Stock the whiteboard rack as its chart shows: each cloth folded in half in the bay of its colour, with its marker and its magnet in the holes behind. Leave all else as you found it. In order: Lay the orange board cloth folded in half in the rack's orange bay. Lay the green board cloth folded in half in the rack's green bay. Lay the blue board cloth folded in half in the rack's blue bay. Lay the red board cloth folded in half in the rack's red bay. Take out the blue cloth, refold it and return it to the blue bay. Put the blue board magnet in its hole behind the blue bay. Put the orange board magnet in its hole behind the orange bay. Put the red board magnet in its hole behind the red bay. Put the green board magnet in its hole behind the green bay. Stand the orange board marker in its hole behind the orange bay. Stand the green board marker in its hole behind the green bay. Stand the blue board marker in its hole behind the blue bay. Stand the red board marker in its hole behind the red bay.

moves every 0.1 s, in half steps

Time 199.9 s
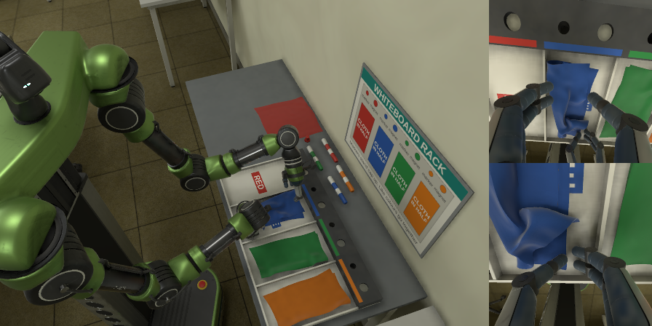C552 R489806408500600500540500408007t500487646i512511647m488511647e427752339 L531785437501600501529500404051t500535645i512466647m488467646e444752436

R500482500501486494500
R500476500502480493500
R501474502501476492500t500501500
R500482500501482494500
hold
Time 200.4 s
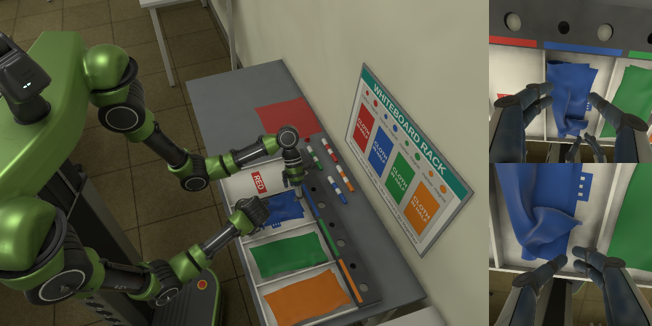C552 R490802408504600502552499414006t500487646i512511647m488511647e428752340 L531785437501600501529500404051t500535645i512466647m488467646e444752436

R499496498
hold
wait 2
R500494500500490497500t500492500i500508500m500508500
R503488500501478494500t500486500i500515500m500515500
R506484501500468490500t500487500
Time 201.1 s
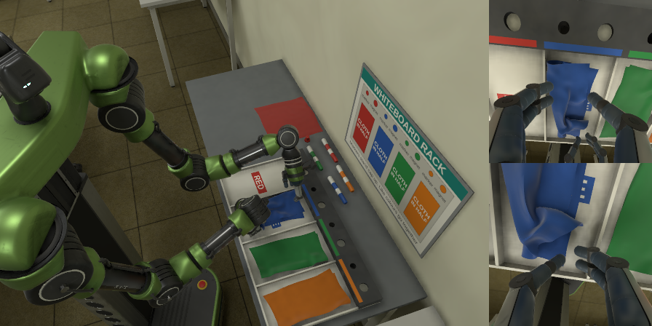C552 R490801409505600502554499416013t500484646i512514647m488514647e429751341 L531785437501600501529500404051t500535645i512466647m488467646e444752436

R507484500501464487500
R510484500499460486500
R511484502500458483500
R514486502497456482500
R516488501497456482500
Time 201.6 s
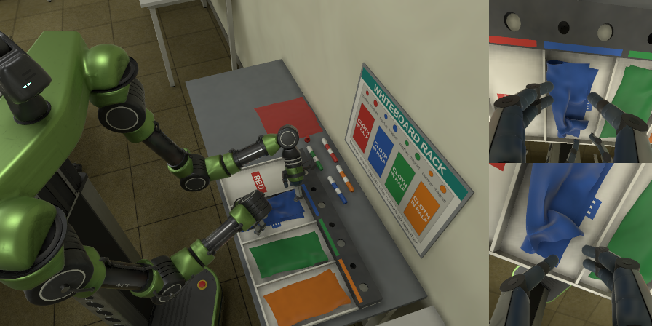C552 R493798409515599505577491436035t500473646i512526647m488526647e430750342 L531785437501600501529500404051t500535645i512466647m488467646e444752436

R517490503497456482500
R517490503495456484500
R517492503494458485500
R517492503493460488500
R517496503493464490500
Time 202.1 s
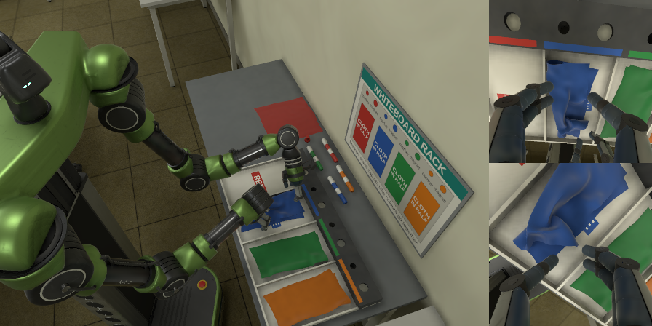C552 R497797410524597508590481461035t500473646i512526647m488526647e433749345 L531785437501600501529500404051t500535645i512466647m488467646e444752436

R515498504492466493500
R515502504491468494500
R515506504491470494500
R512510503492472496500
R512510503492474496500
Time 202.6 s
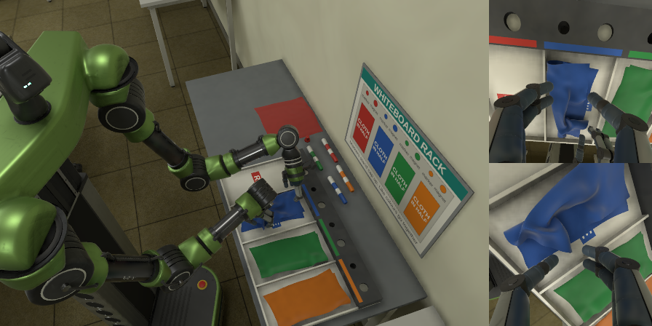C552 R501797411527596508596474486035t500473646i512526647m488526647e436746349 L531785437501600501529500404051t500535645i512466647m488467646e444752436

R511512502495476496500
R508510501496480498500
R504512499497484500500
R502514499496488501500
R500516497496492501500
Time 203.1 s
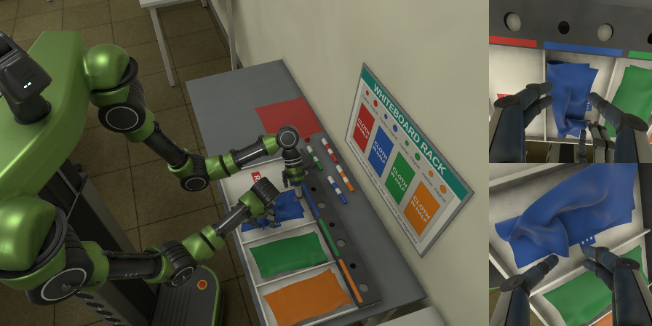C552 R503800411527596509596473501035t500473646i512526647m488526647e438744351 L531785437501600501529500404051t500535645i512466647m488467646e444752436

R500516500497494502500
R500514500497496502500
R499512498498496504500
R499510498
R499506498
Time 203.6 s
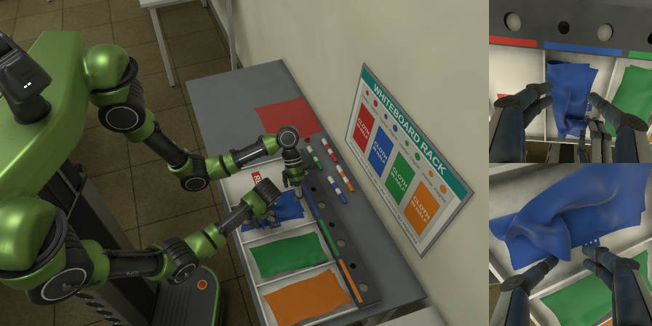C552 R503803412524597508597475505035t500473646i512526647m488526647e440743352 L531785437501600501529500404051t500535645i512466647m488467646e444752436

hold
R499500498
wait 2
Rt500506500i500495500m500495500
hold
Ri500495500m500495500
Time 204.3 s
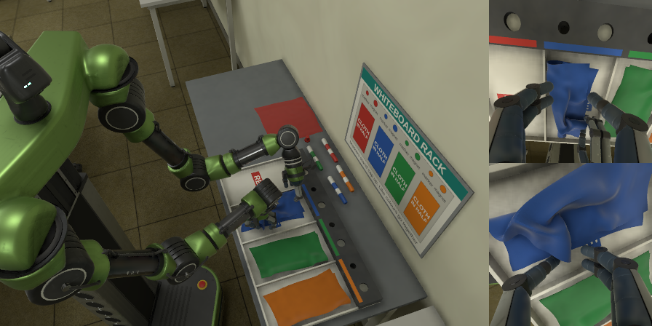C552 R503804412524597508597475505031t500476646i512524647m488524647e440743353 L531785437501600501529500404051t500535645i512466647m488467646e444752436

Rt500506500i500494500m500495500
Rt500506500i500495500m500495500
Rt500506500i500494500m500495500
Rt500506500i500494500m500495500
Rt500506500i500494500m500495500
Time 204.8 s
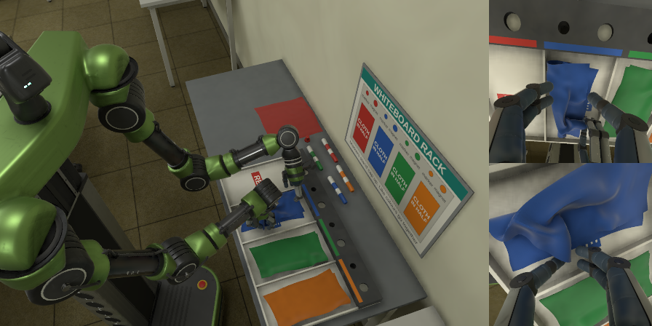C552 R503804412524597508597475505013t500485646i512515647m488516647e440743353 L531785437501600501529500404051t500535645i512466647m488467646e444752436

Rt500506500i500494500m500494500
Rt500506500i500494500m500494500
Rt500506500i500494500m500494500
Rt500506500i500494500m500494500
Rt500506500i500494500m500494500
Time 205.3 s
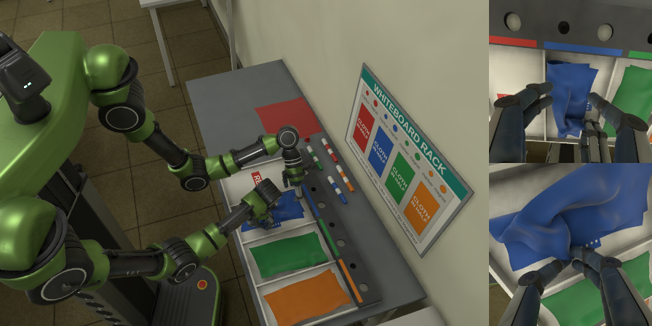C552 R503804412524597508597475505000t500494646i512507647m488508647e440743353 L531785437501600501529500404051t500535645i512466647m488467646e444752436

Ri500493499m500494499
Rm500494500
Rt500513494i500489495m500491496
Rt500523486i500481490m500483491
Rt500530479i500474485m500478486
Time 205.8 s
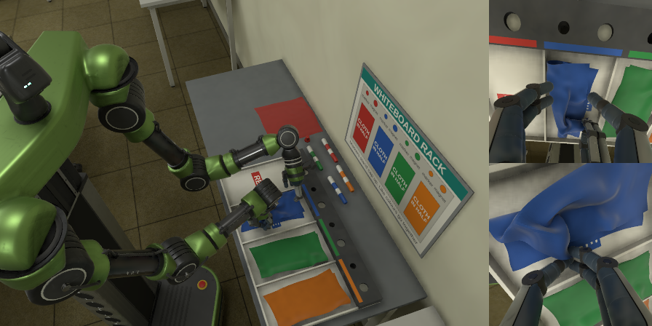C552 R503804412524597508597475505000t500497646i512505648m488502647e440743353 L531785437501600501529500404051t500535645i512466647m488467646e444752436

Ri500475486
Rt500527482m500480489
hold
R496496498500502500500
R493494498501506502500
R489490498502514503500m500481489
R484488499502520506500
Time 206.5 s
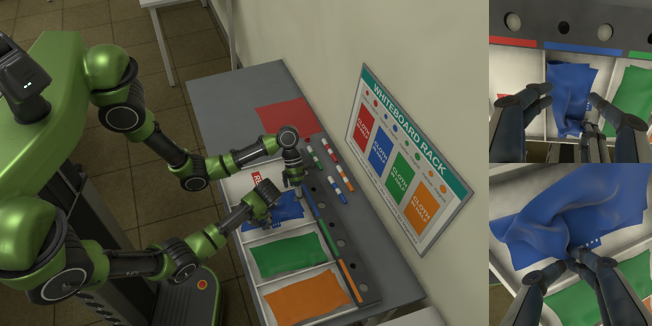C552 R503803412524597507597476502000t500500644i512504647m488500645e440743352 L531785437501600501529500404051t500535645i512466647m488467646e444752436

R480484500503528508500
R477482499503532508500
R474482499503536508500
R474484499503538508500t500525483
R474486499501540509500
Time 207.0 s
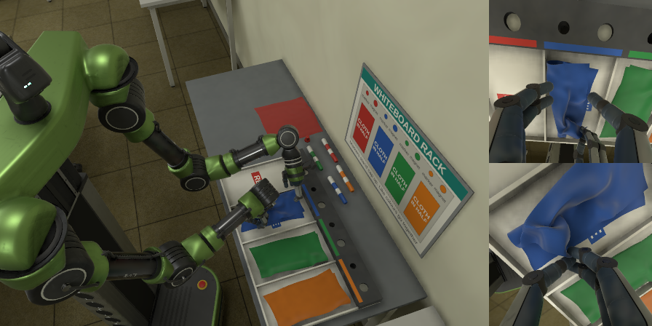C552 R498800412520598504596481480000t500500644i512504647m488500645e438745350 L531785437501600501529500404051t500535645i512466647m488467646e444752436

R474488499501540509500
R474492499500540507500
R474494499501540504500
R474498499500540503500
R476500498498540504500
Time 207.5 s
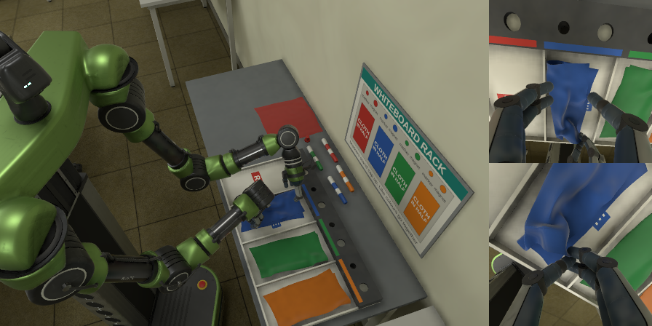C552 R493799412516599499587486453000t500500644i512504647m488500645e434747348 L531785437501600501529500404051t500535645i512466647m488467646e444752436

R476502498498540504500
R476504498496540505500
R476508498495540504500
R479508498494540505500
R479510498492540503500
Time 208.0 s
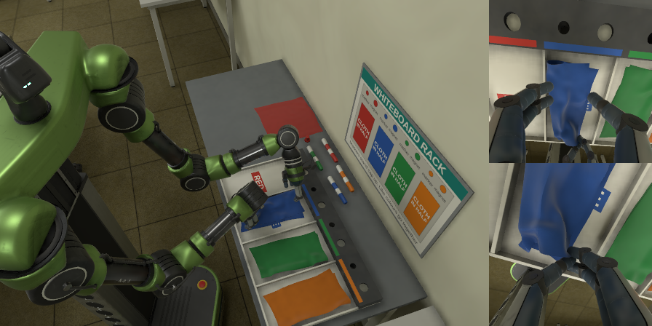C552 R488800411511599492570486430000t500500644i512504647m488500645e430749346 L531785437501600501529500404051t500535645i512466647m488467646e444752436

R479512498492538503500
R480512497494534502500
R483512497495528504500
R488508497497522502500
R490506497497516502500
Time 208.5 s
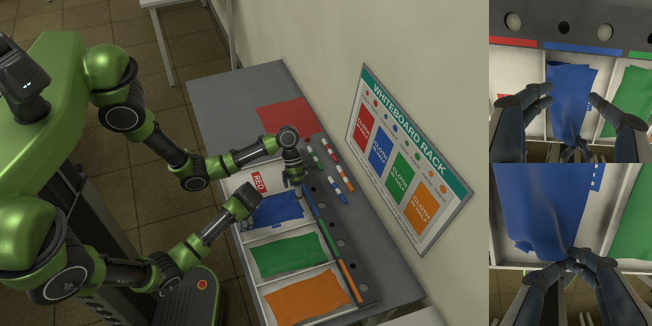C552 R485803411506599485552484416000t500500644i512504647m488500645e428750345 L531785437501600501529500404051t500535645i512466647m488467646e444752436

hold
hold
R499500498
R499500498
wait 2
R499500496499502498500
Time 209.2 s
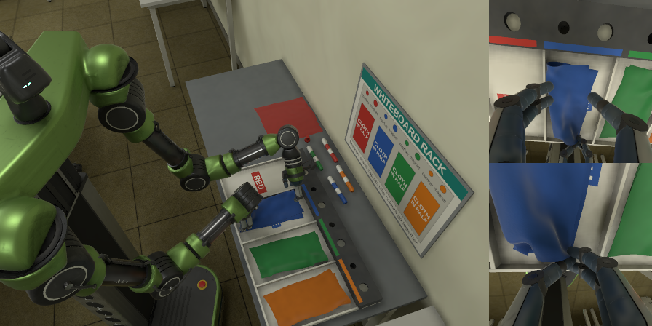C552 R484803411505599484549484414000t500500644i512504647m488500645e428750345 L531785437501600501529500404051t500535645i512466647m488467646e444752436

R499500491499506498500
R499500488498508497500
R498498487496510498500
R498498487496508498500
R499498488496508498500
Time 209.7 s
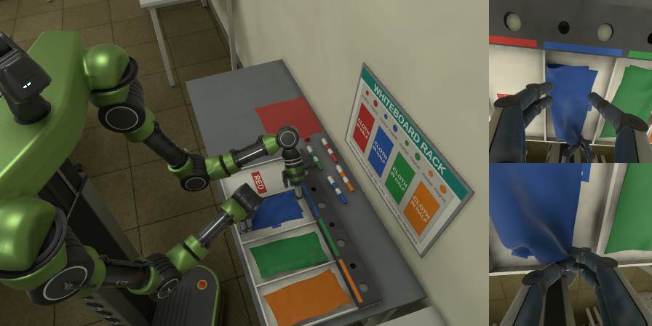C552 R484803409505598481544481412000t500500644i512504647m488500645e427751344 L531785437501600501529500404051t500535645i512466647m488467646e444752436

hold
hold
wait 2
R496500495t500521486i500480489m500484491
R497498492t500506494i500494494m500498496
R497498490t500487500i500510498m500513500
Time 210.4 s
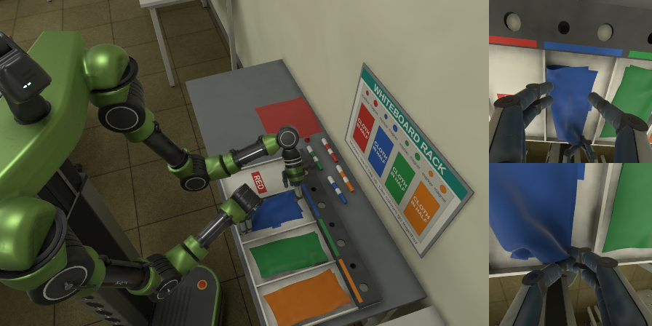C552 R485803408506598480542480412000t500500644i512504647m488501646e427751344 L531785437501600501529500404051t500535645i512466647m488467646e444752436

R496496488t500481502i500515500m500516501
R496498488t500478503i500517501m500516502
R495496489t500486502
R488494487502500499500t500496500i500504500
R479492485504502499500
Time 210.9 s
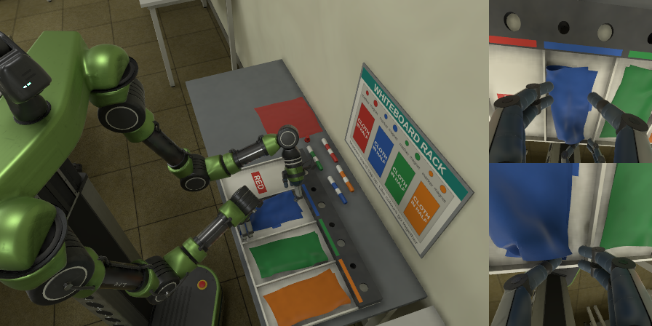C552 R484803406506598480542480412024t500478646i512520646m488518646e425752342 L531785437501600501529500404051t500535645i512466647m488467646e444752436

R473490483508504501500t500502500i500499500
R470488482510504503500
R471486484510504503500
R480482490510504503500
R491480494508506501500
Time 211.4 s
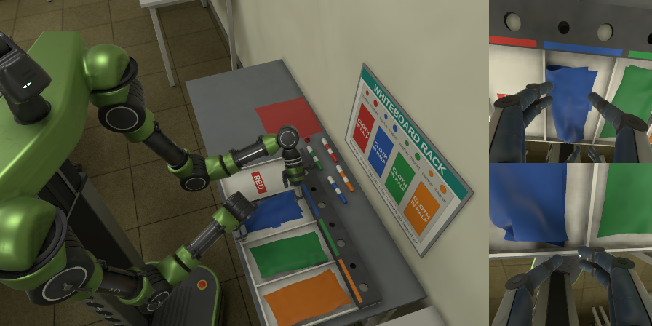C552 R479800403504599487540486409023t500480646i512520646m488519646e420754337 L531785437501600501529500404051t500535645i512466647m488467646e444752436

R496478498510506503500
R498474501510506503500
R500472503510506503500
R498468504508506501500
R496466505508508501500
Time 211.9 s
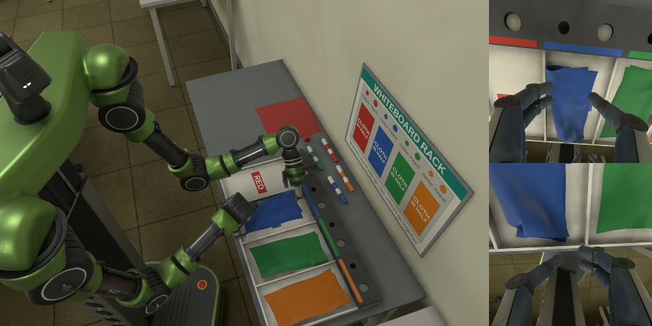C552 R479796403502600493537492407023t500480646i512520646m488519646e420755336 L531785437501600501529500404051t500535645i512466647m488467646e444752436

R496462508508508501500
R495460511508508501500
R495460511508506501500
R495462511507506502500
R496470508
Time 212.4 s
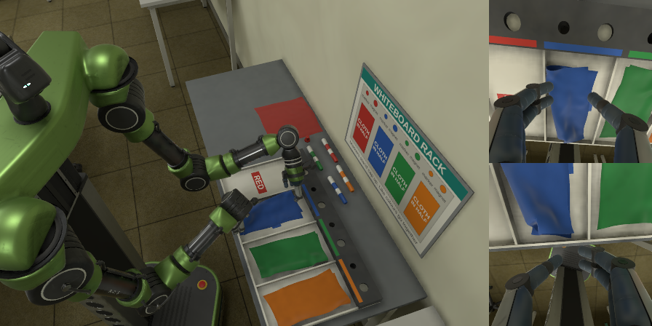C552 R478788406501600499531499405023t500480646i512520646m488519646e420755336 L531785437501600501529500404051t500535645i512466647m488467646e444752436

R496478505504502502500
R497488502503502500500
hold
hold
hold
R501502504 L498502497t500492500i500509500m500508500
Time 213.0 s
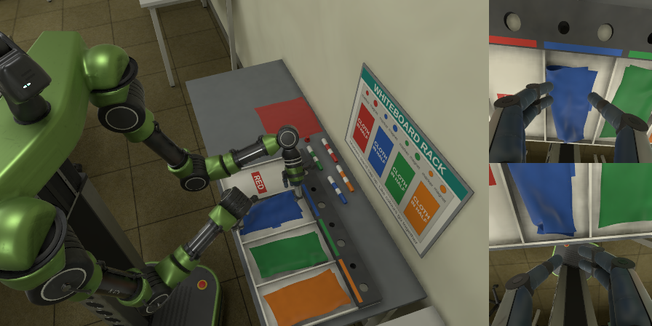C552 R478785407500600500530500405023t500480646i512520646m488519646e421755336 L531785437501600501529500404051t500535645i512466647m488467646e444752436

R505506511 L498508497t500488500i500512500m500512500
R513510521503500500500 L496516495503500500500t500488500i500513500m500512500
R517516530506500501500 L494524495506500501500t500497500i500503500m500502500
R520522535 L494530492t500489497i500510497m500509498
R521528536506500501500 L493534490506500501500t500497499i500503499m500502499
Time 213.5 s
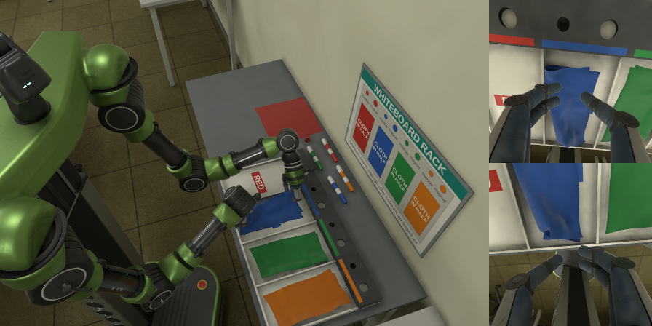C552 R481788411499600502530502405023t500480646i512520646m488519646e423753339 L530789437500600503529502404027t500522645i512479646m488478646e443753435

R521530532 L494536492t500488496i500511497m500510497
R518532529506500501500 L495536494504500502500t500502502i500499501m500500501
R515534524 L496536495t500495499i500504499m500504499
R510536520 L496536495503500500500t500505503i500495502m500497502
R507534517 L496536495
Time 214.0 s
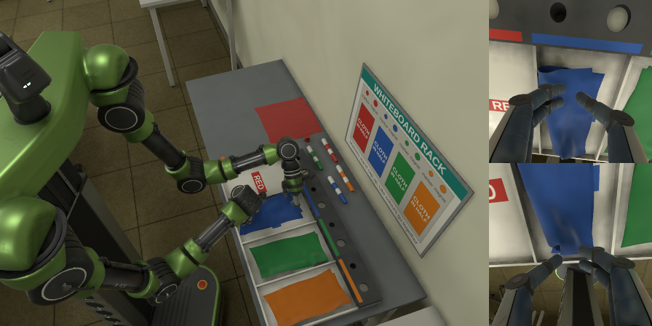C552 R485795418498600505530505405023t500480646i512520646m488519646e427752342 L530797436499600505529505404015t500516644i512485645m488484645e441753434

R504534512 L498532497
R503536508 L498530497
R504536505 L498528497t500501500m500499500
R504532502 L499524498
R503526500 L499520498
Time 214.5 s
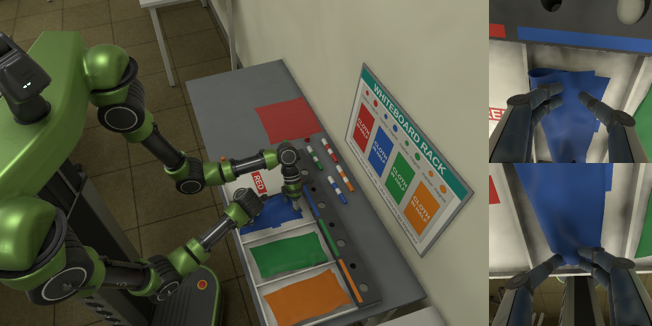C552 R486802420498600505530505405023t500480646i512520646m488519646e428751343 L530803435499600505529505404022t500520646i512481647m488481647e440753434

R500518500 L500512500
R499512498 L500508500
hold
hold
R499500498 L497500500
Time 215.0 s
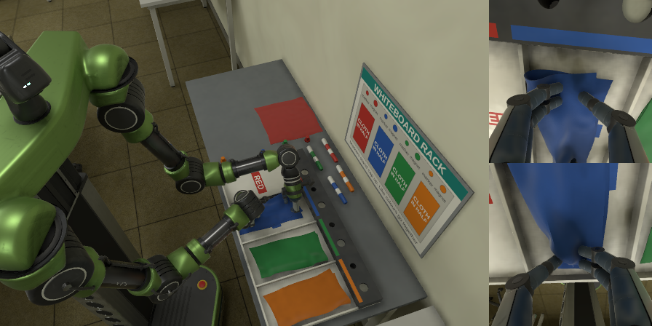C552 R486805420498600505530505405022t500480646i512520646m488519646e428751343 L530805435499600505529505404022t500520646i512481647m488481646e440753434

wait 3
R497498502t500495500i500504500m500504500 L498500494
R495498504t500490500i500509500m500510500 L500500490
R495500506i500509500 L501500484
R495500506 L503500480
R496500508 L504500478
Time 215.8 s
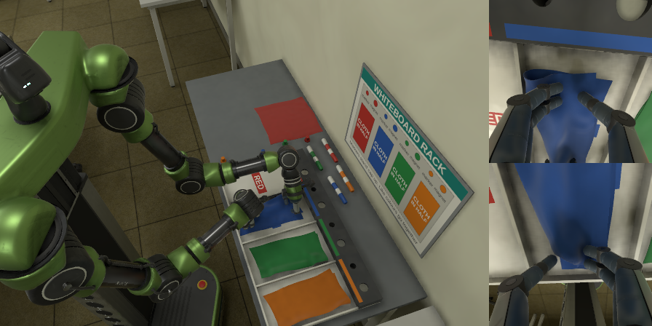C552 R486805421498600505530505405040t500470646i512528646m488528646e428751344 L530805434499600505529505404022t500519645i512481647m488481646e441753434

R496500508 L504500478t500502500
L503500480
L501500484
L500498490t500502501
Lt500502501
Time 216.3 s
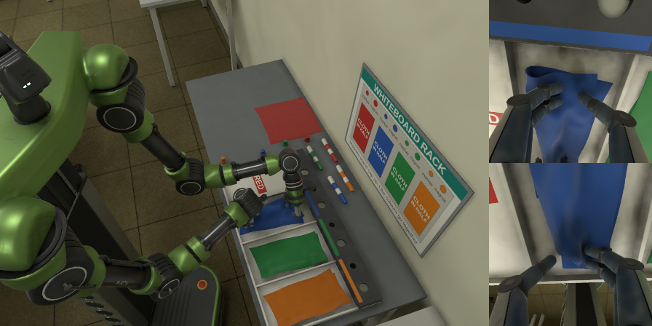C552 R485806422498600505530505405042t500470646i512529646m488529646e428751344 L531806430499600505529505404022t500520645i512481647m488481646e441753433

hold
L499500498t500502501
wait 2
Rm500500501 L499492498
L500484500
L501470502
R497500500 L501458504t500499500
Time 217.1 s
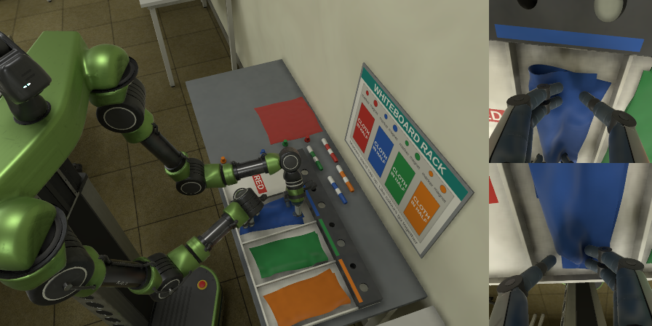C552 R485805422498600505530505405042t500470646i512529646m488529647e428751344 L531804430499600505529505404024t500522646i512481647m488481646e441753433

R497498500506500501500 L498452507
R496496498510500503500 L494448512
R496492498515500504500 L491448521496500498500
R494488499519500506500 L489448533493500498500
R493488500516500505500 L489452545490500497500
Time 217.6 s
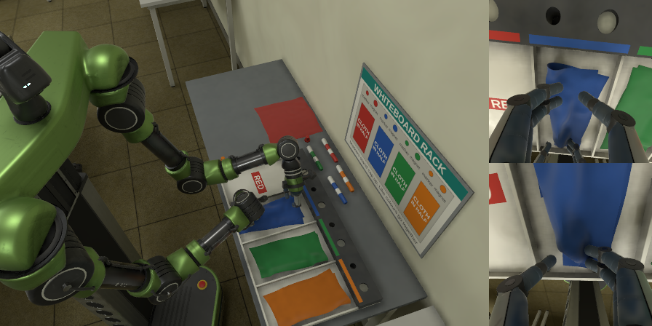C552 R485804422496599513530514406042t500470646i512529646m488529647e427751342 L530793435500600503529503404023t500521646i512481647m488481646e442753434

R492492503512500503500m500500499 L489456553488500497500
R493496508 L490464557488500497500
R491498511 L488470558489500498500
R490498517 L487476557490500497500
R489498523 L485480558493500498500
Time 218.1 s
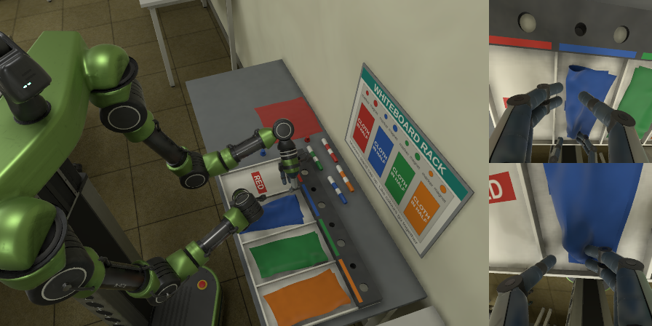C552 R483804425495598517530518406042t500470646i512529646m488529646e427752342 L528786446503600495529494404023t500521646i512481647m488481646e442752439

R488498528 L484484556493500498500
R488498531 L484484556
R488500534 L483488552494500499500
R488500534 L485490548
R490500527 L487494537
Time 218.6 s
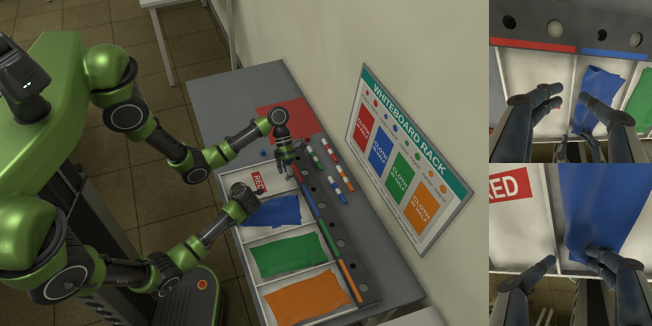C552 R481804432495598517530518406042t500470646i512529646m488529646e428750345 L525784458504599491529490405023t500521646i512481647m488481646e442752443

R491498519 L490496524
R494492512500500500500 L492498513
R496484505497500500500
R498472501496500498500
R500462497493500498500
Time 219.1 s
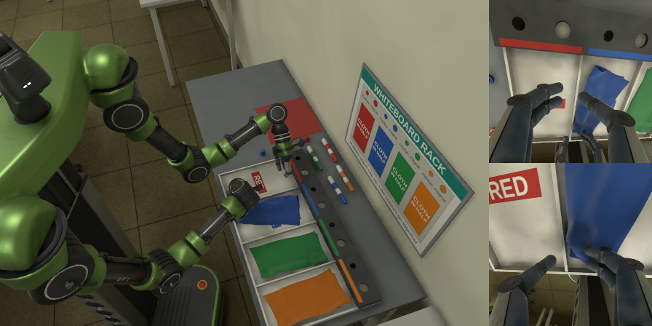C552 R480801434495599515530516406042t500470646i512529646m488529646e428750347 L525784460504599491529490405023t500521646i512481647m488481646e442751444

R500456497493500498500
R500452497492500496500
R500452497490500497500
R500452497490500497500
R502454499492500499500
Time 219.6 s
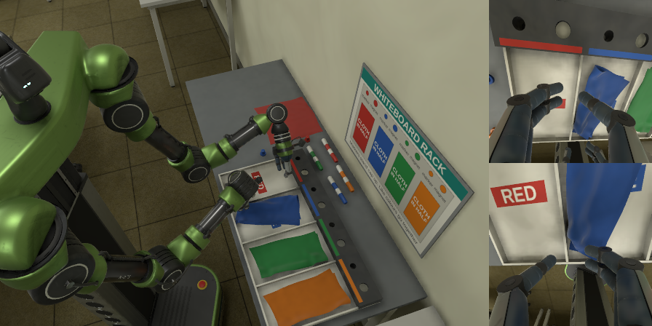C552 R481792434497600509530510405042t500470646i512529646m488529646e429749349 L525784460504599491529490405023t500521646i512481647m488481646e442751444

R502456499493500498500
R504462499493500498500
R502470499
hold
hold
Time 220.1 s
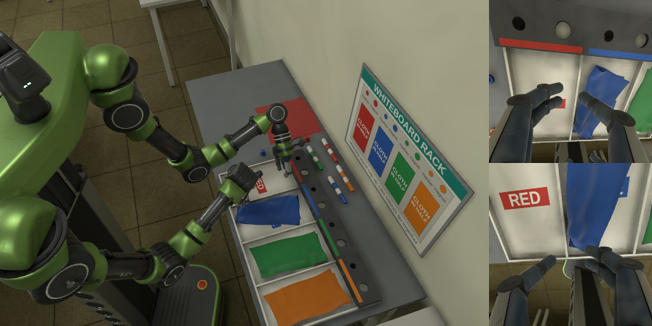C552 R482786434498600506530506405042t500470646i512529646m488529646e431747351 L525784460504599491529490405023t500521646i512481647m488481646e442751444

hold
hold
R502498489494500499500
R505500479490500497500
R510506466481500494500
R514512455477500492500
